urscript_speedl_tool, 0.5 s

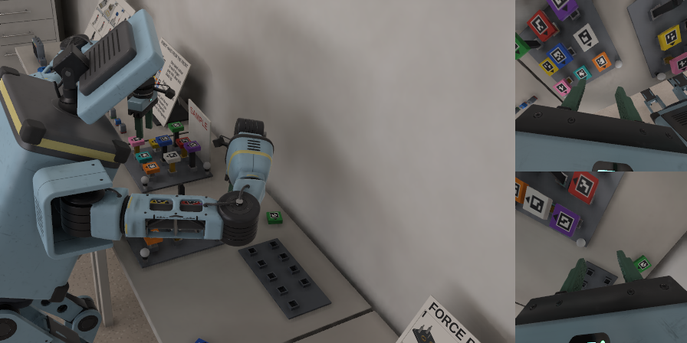R -6 968 1359, -14 99 4, 34 1 94, 56. L -299 921 1614, 0 100 0, -29 0 -96, 54. Base. Camera 1114, 3 55 84, 100 -6 0

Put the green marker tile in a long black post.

speedl(in_tool([-0.062, 0.045, -0.002, -0.12, 0.12, 0.67]), a=5) # right
rq_move(125) # right
speedl(in_tool([0.000, 0.000, 0.000, 0.00, 0.00, 0.00]), a=5) # left
rq_move(129) # left
set_base([0.000, 0.000, 0.000])
